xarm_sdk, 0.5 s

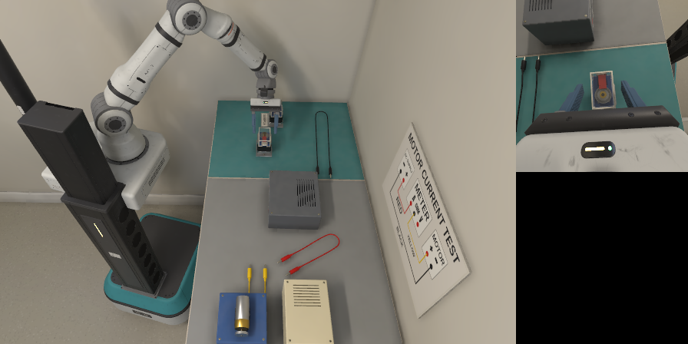R 292 -458 110, -57 -14 -81, -25 97 0, 70. Base. Camera -666 -679 1045, 62 16 -77, 26 -97 1
arm.set_servo_cartesian([292.1, -458.4, 109.6, 179.9, -36.0, -165.6])
arm.set_gripper_position(543)
base.move(0.0, 0.0, 0.0)

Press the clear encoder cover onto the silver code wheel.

arm.set_servo_cartesian([328.5, -449.5, 194.6, 180.3, -36.4, -165.9])
arm.set_gripper_position(850)
base.move(-0.2, 0.0, 0.0)
